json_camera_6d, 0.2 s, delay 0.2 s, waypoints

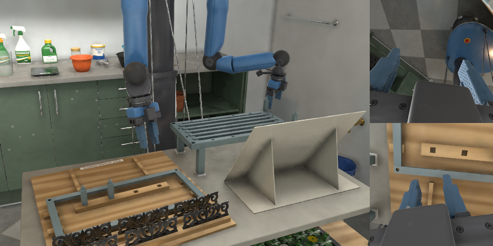R -114 62 1149, 17 96 20, -73 26 -63, 36. L 424 -105 1708, 0 81 59, -60 47 -65, 94. Base. Camera 1492, 2 -93 -37
{"right": {"position": [-0.114, 0.062, 1.149], "rotation": [0.658, 0.036, -0.752, -0.733, 0.262, -0.628], "gripper": 0.036}, "left": {"position": [0.424, -0.105, 1.708], "rotation": [0.799, 0.358, -0.483, -0.601, 0.469, -0.647], "gripper": 0.094}, "base": [0.000, 0.000, 0.000]}

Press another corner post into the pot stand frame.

{"right": {"position": [-0.220, 0.138, 1.075], "rotation": [0.472, 0.108, -0.875, -0.876, 0.165, -0.453], "gripper": 0.036}, "left": {"position": [0.424, -0.105, 1.708], "rotation": [0.799, 0.358, -0.483, -0.601, 0.469, -0.647], "gripper": 0.094}, "base": [0.000, 0.000, 0.000]}
